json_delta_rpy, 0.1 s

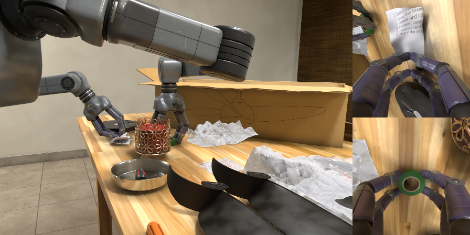R 582 -231 18, 0 0 -100, -77 64 0, 36, tips 23 -27 175, 22 28 175, -22 31 175, -22 -30 175. L 581 -10 18, 28 -54 -80, -31 74 -60, 0, tips 22 4 175, 22 -8 176, -22 -8 175, -22 5 175. Camera -379 -660 296, 91 38 -18, 39 -92 0

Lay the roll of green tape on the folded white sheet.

{"right": {"position": {"x": 0.0, "y": 1.1, "z": 6.0}, "grip": 0.14}}
